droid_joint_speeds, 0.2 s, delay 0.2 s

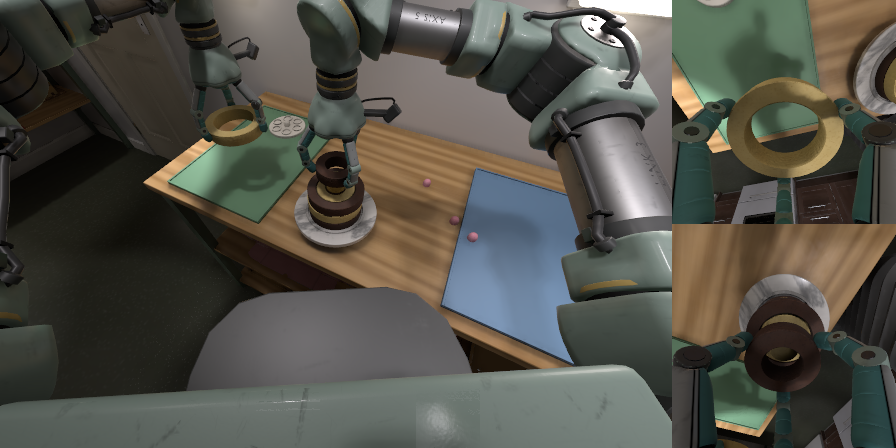R joints 101 16 -85 95 -120 119 75, 476 -25 179, 0 0 -100, -81 58 0, 77, tips 0 -47 146, 40 22 146, -41 23 146. L joints 110 23 -107 61 -106 111 -106, 619 198 196, 0 0 -100, -26 -96 0, 118, tips 0 68 148, 58 -33 148, -57 -33 148. Torso joints 305. Base. Camera 100 -3 510, 58 -3 -81, -5 -100 0

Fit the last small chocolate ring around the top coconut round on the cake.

[-0.04, -0.01, 0.00, 0.03, -0.02, -0.03, 0.05, 0.56, 0.000, 0.000, 0.000, 0.000, 0.000, 0.000, 0.000, 0.000, 0.000, 0.00, 0.00, 0.00, 0.00, 0.00, 0.00, 0.00, 0.28, 0.000, 0.000, 0.000, 0.000, 0.000, 0.000, 0.000, 0.000, 0.000, 0.000, 0.000, 0.000, 0.00]
